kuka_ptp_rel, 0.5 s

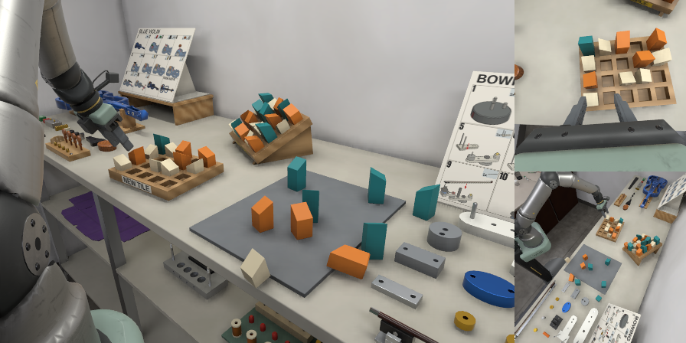R joints 10 45 10 83 -45 45 86, 695 -129 107, 24 -40 -88, -86 -50 0, 51. Torso joints 545. Base. Camera -256 -128 406, 85 -34 -41, -38 -92 -4

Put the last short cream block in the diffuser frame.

PTP_REL {A1 10.36, A2 -13.24, A3 3.23, A4 20.95, A5 3.28, A6 -8.12, A7 -1.41}
GRIP(53.8)
